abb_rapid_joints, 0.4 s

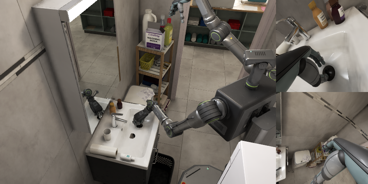R joints 122 6 34 13 -114 27, 708 50 947, 0 0 -100, 100 0 0, 114, tips 18 -13 147, 25 124 148, 5 125 149, -15 125 145, -33 123 122. L joints 26 6 65 -30 -84 82, 670 377 49, 0 0 -100, -25 -97 0, 34, tips 18 -30 148, 28 -82 149, 7 -82 149, -12 -48 79, -26 -46 71. Torso joints 916. Camera -412 1007 1532, 65 -37 -66, -50 -87 -1
T_ROB_R: MoveAbsJ [121.8,6.2,34.1,13.3,-114.5,27.3], vmax, fine, tool0;
T_ROB_R: g_MoveTo 114.2;
T_ROB_R: Set_thumb [17.8,-12.6,147.0];
T_ROB_R: Set_index [25.1,124.1,148.4];
T_ROB_R: Set_middle [4.7,124.6,149.1];
T_ROB_R: Set_ring [-14.9,125.1,144.7];
T_ROB_R: Set_little [-33.4,122.9,122.4];
T_ROB_L: MoveAbsJ [26.4,6.0,64.7,-29.7,-84.2,82.5], vmax, fine, tool0;
T_ROB_L: g_MoveTo 34.3;
T_ROB_L: Set_thumb [17.6,-29.6,148.0];
T_ROB_L: Set_index [28.0,-81.5,148.9];
T_ROB_L: Set_middle [7.1,-82.0,149.1];
T_ROB_L: Set_ring [-11.6,-48.2,78.8];
T_ROB_L: Set_little [-25.6,-46.2,70.8];
Set_torso [916.2];

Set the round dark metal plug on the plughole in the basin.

T_ROB_L: MoveAbsJ [26.5,5.9,64.0,-29.8,-83.8,82.8], vmax, fine, tool0;
T_ROB_L: g_MoveTo 36.2;
T_ROB_L: Set_thumb [17.7,-28.3,148.1];
T_ROB_L: Set_index [28.0,-82.2,148.9];
T_ROB_L: Set_middle [7.1,-82.7,149.2];
T_ROB_L: Set_ring [-11.6,-48.2,78.9];
T_ROB_L: Set_little [-25.4,-46.3,70.8];
